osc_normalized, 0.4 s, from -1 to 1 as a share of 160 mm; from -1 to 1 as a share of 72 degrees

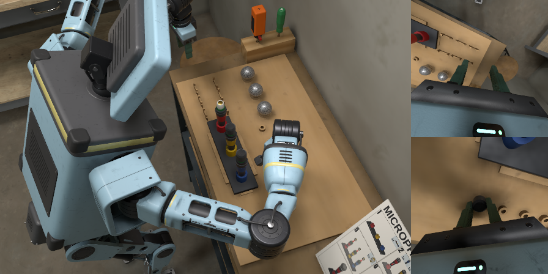R 499 -269 37, 0 -1 -100, -26 97 -1, 30. L 421 198 209, 0 0 -100, 1 100 0, 50. Base. Camera 23 -818 1291, 22 52 -83, 88 -48 -6

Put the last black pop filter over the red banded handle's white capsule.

[0.005, 0.002, 0.265, 0.000, 0.000, 0.000, 1.00, 0.000, 0.000, 0.000, 0.000, 0.000, 0.000, 0.09, 0.000, 0.000, 0.000]
